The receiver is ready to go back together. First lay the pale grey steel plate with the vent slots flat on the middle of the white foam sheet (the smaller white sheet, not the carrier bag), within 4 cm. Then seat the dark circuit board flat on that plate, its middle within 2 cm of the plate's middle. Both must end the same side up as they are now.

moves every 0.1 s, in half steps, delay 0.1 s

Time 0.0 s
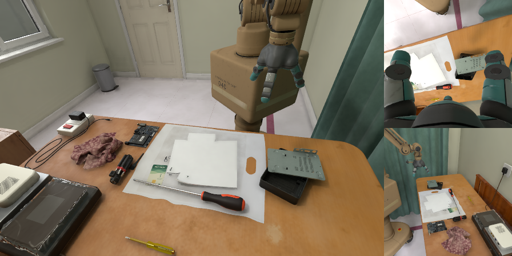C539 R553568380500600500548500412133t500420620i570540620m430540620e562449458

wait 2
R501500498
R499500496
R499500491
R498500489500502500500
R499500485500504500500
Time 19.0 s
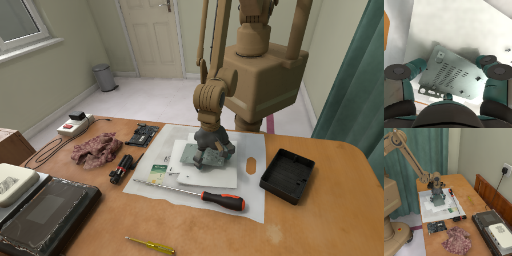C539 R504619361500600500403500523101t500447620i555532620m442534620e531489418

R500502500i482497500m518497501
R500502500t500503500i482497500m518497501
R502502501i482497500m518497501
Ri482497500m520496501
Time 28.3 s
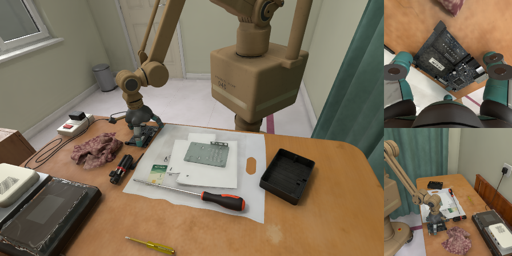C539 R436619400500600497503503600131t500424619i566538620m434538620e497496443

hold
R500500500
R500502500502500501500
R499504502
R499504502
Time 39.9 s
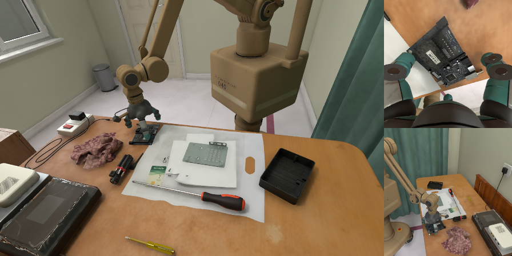C539 R436616406500600500465500594124t500427620i563536620m437536619e497492446

R501500520503464499500
R501502520502464501500
R501500520502462501500
R501500520503464499500
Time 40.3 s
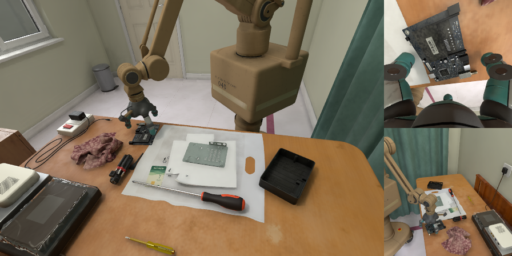C539 R436616410500600501441499581124t500427620i563536620m437536619e497491447

R502502518503464499500
R502506518503464499500
R500508517502464501500
R499512515500470500500
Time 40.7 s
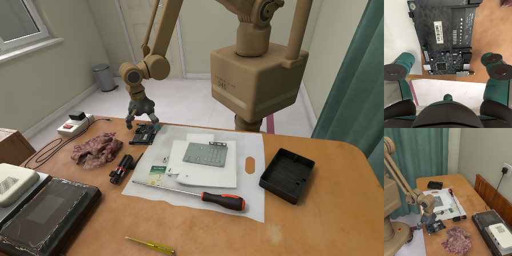C539 R437617414500600503421498561124t500427620i563536620m437536619e496491448

R499512508500476500500
R501512504501484498500
R501510503503492499500
R501506503500496500500
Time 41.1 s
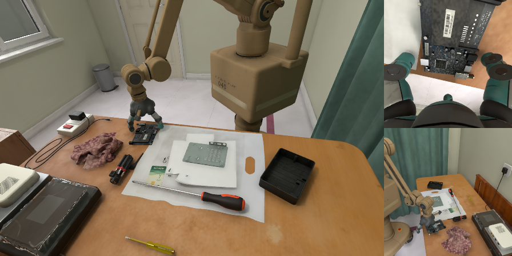C539 R436619416500600503411498546124t500427620i563536620m437536619e495493449

R500502500
R500500500500500500500
hold
hold
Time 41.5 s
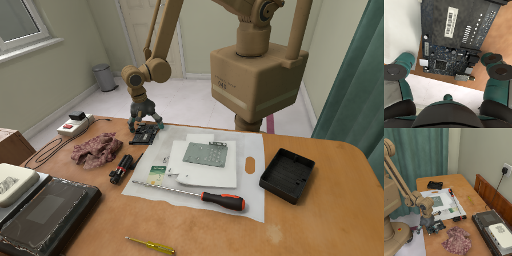C539 R436620417500600504410498544124t500427620i563536620m437536619e495493448

Rt500502500i499499500m501499500
R499502502t500502501i497498501m504498501
Rt500505501i493496502m508496502
R501502503t500501500i499499500m501499500
R502502501i501500499m498501499
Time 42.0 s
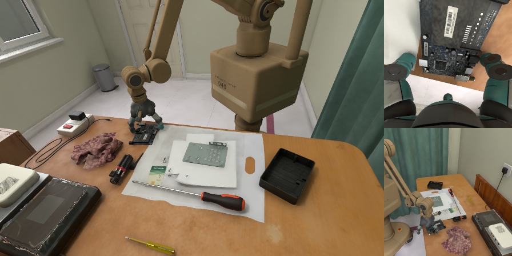C539 R436621417500600504410498544119t500429620i561535620m440535620e495494448

Rm496502499
R499500502
R499500502
R499502502
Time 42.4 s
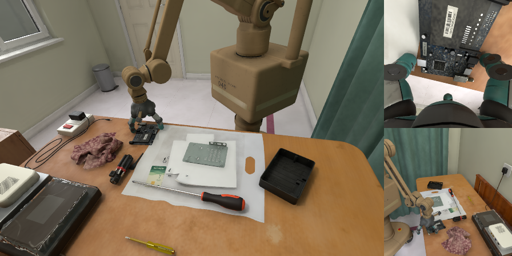C539 R436621417500600504410498544120t500429620i561535619m439535620e494494448

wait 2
R500500500
hold
R502502501
hold
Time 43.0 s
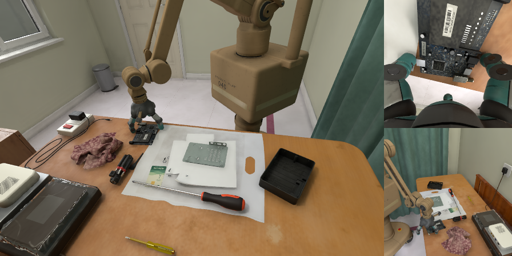C539 R436621417500600504410498544121t500429620i561535619m438536619e494494448

R500498500
hold
R500500500
hold
hold
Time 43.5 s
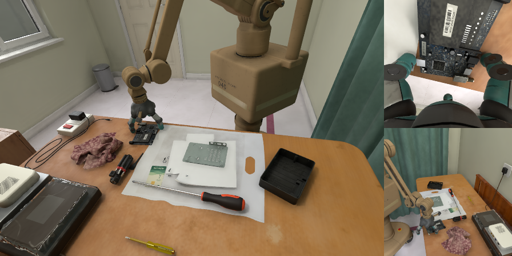C539 R436621417500600504410498544121t500429620i562536619m438536620e494494448

hold
Rt500501500i498499501m501499500
Rt500504500i495497501m504497500
hold
Rt500504500i495497500m505497500
Rt500501500i498499500m505497500
Rt500499500i500500501m505497500
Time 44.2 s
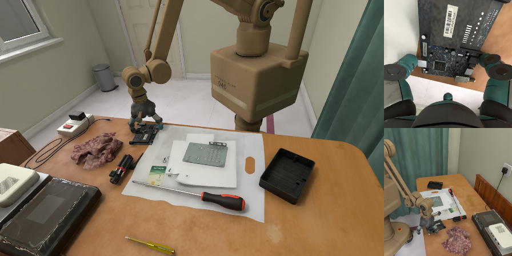C539 R436621417500600504410498544115t500432620i560534619m442533619e494494448

Rm505497500
Rm505497500
Rm505497500
Ri501500500m505497500
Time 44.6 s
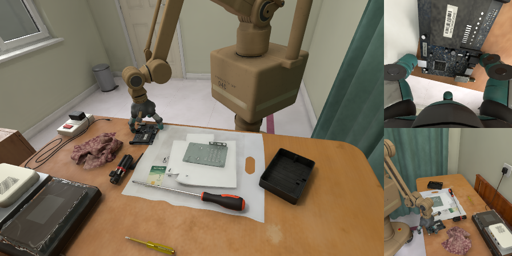C539 R436621417500600504410498544111t500431620i560535620m448530619e494494448

Rm505497500
Rm505497500
Rm505497500
Rm504497500
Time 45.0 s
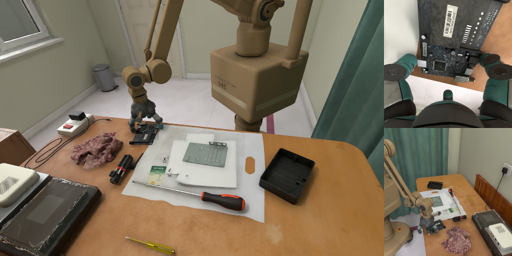C539 R436621417500600504410498544107t500431620i560535620m453527619e494494448

Rm504497500
Rm504498500
Rm504498500
Rm504498500
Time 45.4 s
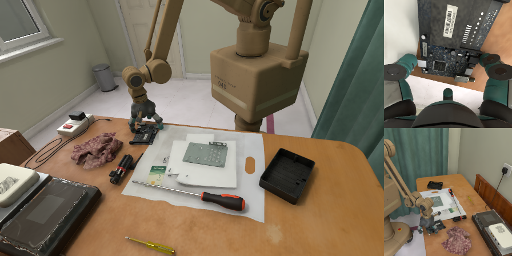C539 R436621417500600504410498544104t500431620i560535620m457525619e494494448

Rm504498500
Rm504498500
Rm504498500
Rm504498500
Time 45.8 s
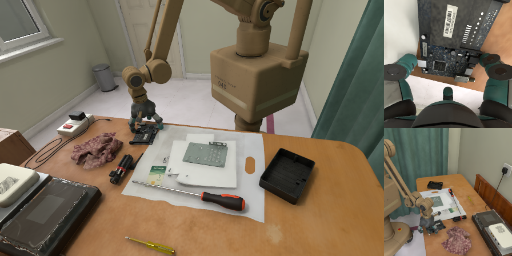C539 R436621417500600504410498544101t500431620i560535620m461522619e494494448

Rm504498500
Rm504498500
Rm504498500
Rm504498500
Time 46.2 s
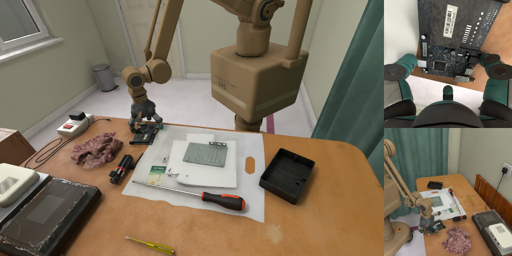C539 R436621417500600504410498544098t500431620i560535620m465520619e494494448

Rm504498500
Rm504498500
Rm504498500
Rm504498500
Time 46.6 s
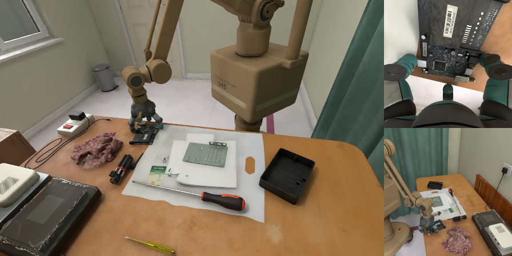C539 R436621417500600504410498544095t500431620i560535620m469518620e494494448

Rm504498500
Rm504498500
Rm504497500
Rm504497500
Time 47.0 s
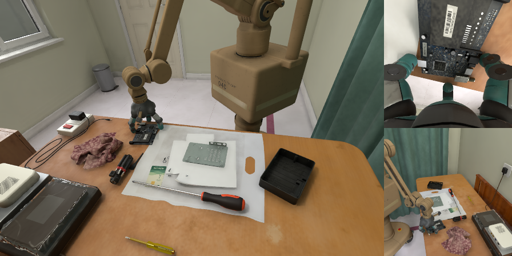C539 R436621417500600504410498544092t500431620i560535620m473516620e494494448

Rm505497500
Rm505497500
Rm505497500
Rm505497501
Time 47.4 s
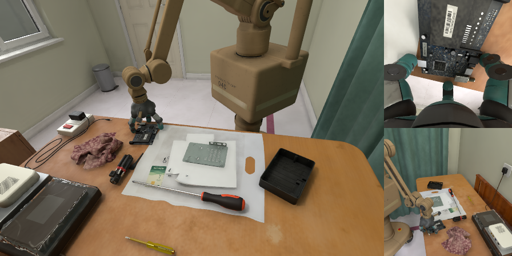C539 R436621417500600504410498544088t500431620i560535620m478513620e494494448

Rm506496503
Rm507496502
Rm506496500
hold
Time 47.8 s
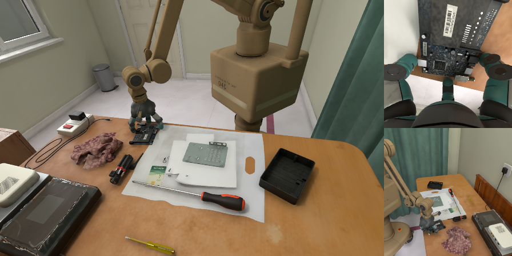C539 R436621417500600504410498544084t500431620i560535620m484509623e494494448

Rm504498498
hold
hold
hold
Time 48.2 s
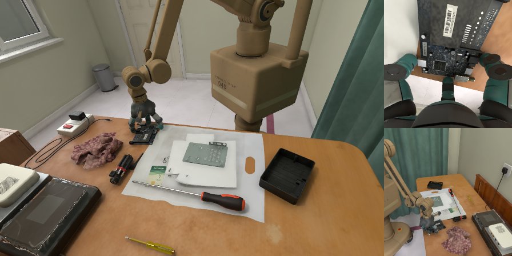C539 R436621417500600504410498544081t500431620i561535620m488507621e494494448

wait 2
Rt500503500i497499500
Rt500506501i494496501m504498498
Rt500507501i491495502m506497497
hold
Rt500506500i491495501m505497497
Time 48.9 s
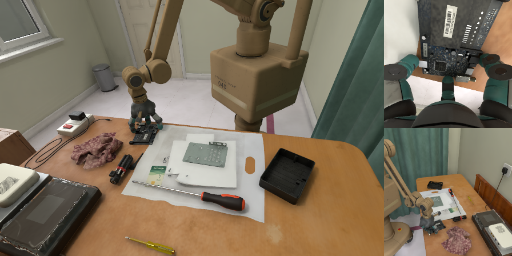C539 R436621417500600504410498544075t500434620i559534620m491505620e494494448

Rt500508500i489494501m504497497
hold
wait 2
R500500500
hold
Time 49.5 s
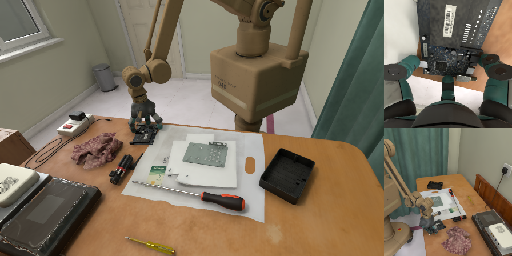C539 R436621417500600504410498544073t500436620i559534620m493504618e494494448

R500496500
R500492500
R500490500
R502492501
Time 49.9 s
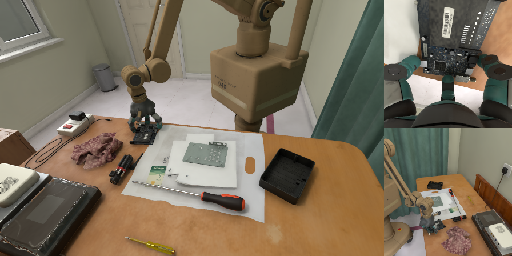C539 R436620417500600504410499544068t500437620i556533620m495503617e495493449

R502496501t500507500i491495500m503498498
R502496501t500507499i492495499m504498497
Rt500507500i493496499m504498497
Rt500507500i493496499m504498497
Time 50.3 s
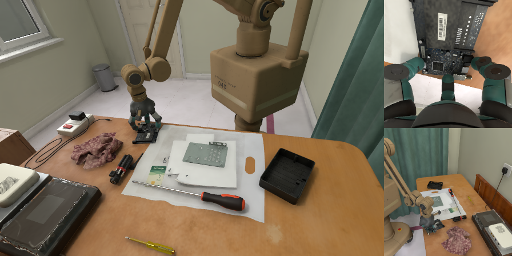C539 R436619417500600504410498544054t500444620i548528620m498501615e495492449

Rt500508499i492496498
Rt500508499i493496498
Rt500507499i493496499
R500500500t500506499i494497499
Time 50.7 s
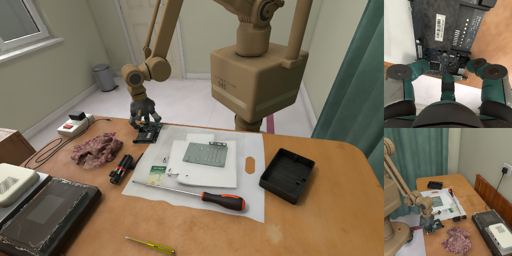C539 R436619417500600504410498544042t500453619i540523619m501500612e495492449

hold
Rt500504500i496498500
Rt500503500i496498500
hold
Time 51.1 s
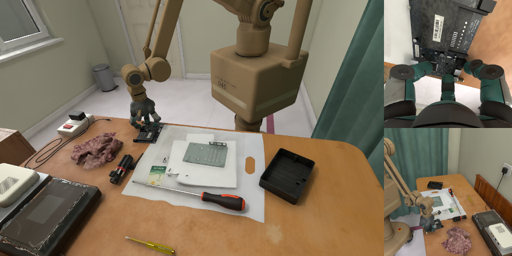C539 R436619417500600504410498544035t500459618i536521618m501499612e495493449

Rt500502500i497498499
Rt500502500
Rt500502500i498499499
hold
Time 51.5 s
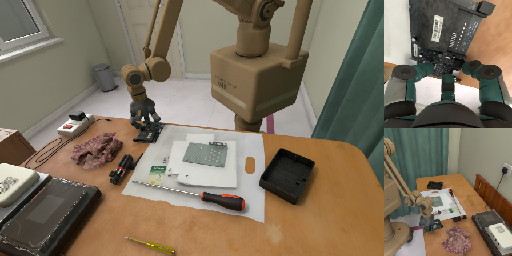C539 R436619417500600504410498544032t500461618i534519618m501499612e495493449

Rt500501500i498499500
Rt500501500
hold
Rt500501500
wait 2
Ri498499500
Rt500501500
Ri498499499
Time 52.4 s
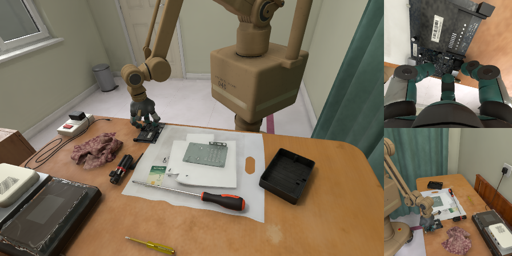C539 R436619417500600504410498544029t500463618i532518618m501499612e495493449

hold
hold
hold
hold
hold
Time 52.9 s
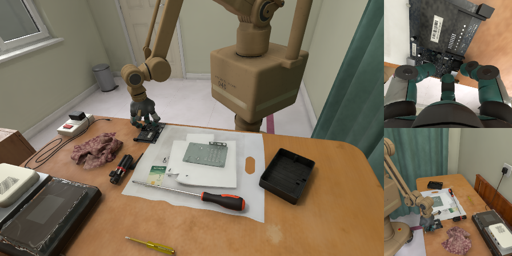C539 R436619417500600504410498544027t500464618i531518618m501499612e495493449

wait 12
Rm498501501
Rt500497501i503502501m486508508
R502496501t500492501i507504502m469518510
Rt500490501i509505502m463521507
R500498500i508505501m464521501
Ri505503501m469518496
